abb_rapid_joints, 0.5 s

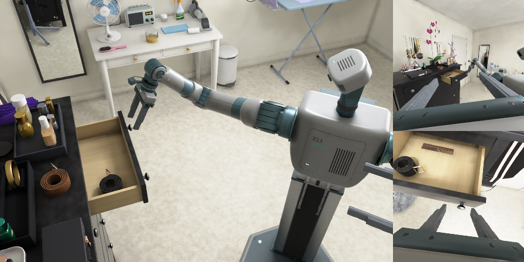R joints -50 52 100 111 -110 110 13, 179 -804 84, 34 -30 -89, -66 -75 0, 75. L joints 68 34 -17 116 -56 68 -2, 457 71 397, -13 -99 -7, -98 12 15, 128. Torso joints 847. Camera 1119 -62 1085, -67 -31 -67, -42 91 0
T_ROB_R: MoveAbsJ [-50.3,52.5,99.8,110.8,-110.2,110.1,12.8], vmax, fine, tool0;
T_ROB_R: g_MoveTo 75.0;
T_ROB_L: MoveAbsJ [68.4,33.6,-16.8,115.6,-56.4,68.0,-2.3], vmax, fine, tool0;
T_ROB_L: g_MoveTo 128.0;
Set_torso [846.8];

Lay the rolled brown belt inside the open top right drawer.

T_ROB_R: MoveAbsJ [-51.2,66.4,104.4,106.1,-102.9,115.1,12.6], vmax, fine, tool0;
T_ROB_R: g_MoveTo 122.2;
T_ROB_L: MoveAbsJ [68.3,33.6,-16.8,115.6,-56.4,68.0,-2.3], vmax, fine, tool0;
